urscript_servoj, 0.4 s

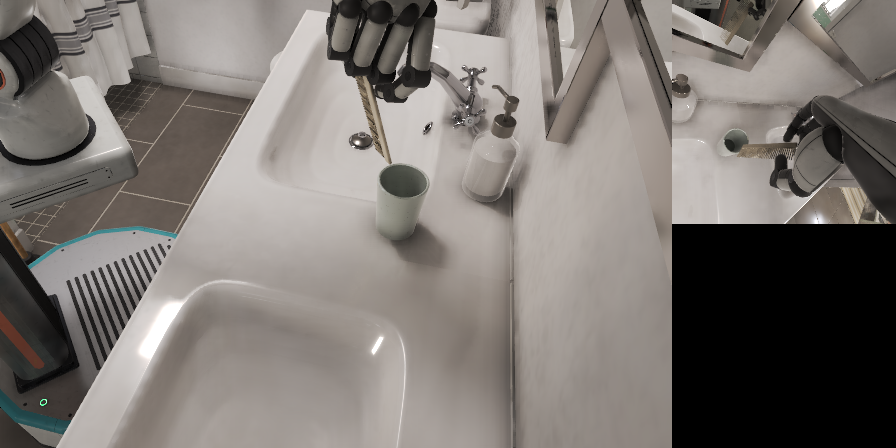R joints 48 14 75 -55 83 20, 405 -525 249, -15 1 -99, 1 -100 -1, 16, tips 24 41 155, 25 91 156, 9 64 89, -14 61 79, -31 59 72. Torso joints 430. Camera 89 -934 588, 38 55 -75, 84 -53 4
servoj([0.8294, 0.2477, 1.3027, -0.9595, 1.4431, 0.3543])
rq_move(225)
set_thumb([0.024, 0.041, 0.155])
set_index([0.025, 0.091, 0.156])
set_middle([0.009, 0.064, 0.089])
set_ring([-0.014, 0.061, 0.079])
set_little([-0.031, 0.059, 0.072])
set_torso([0.430])

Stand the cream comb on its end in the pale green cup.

servoj([0.8207, 0.3647, 1.1589, -0.9744, 1.4717, 0.3378])
rq_move(255)
set_thumb([0.025, 0.047, 0.152])
set_index([0.026, 0.085, 0.154])
set_ring([-0.014, 0.062, 0.079])
set_little([-0.030, 0.059, 0.073])
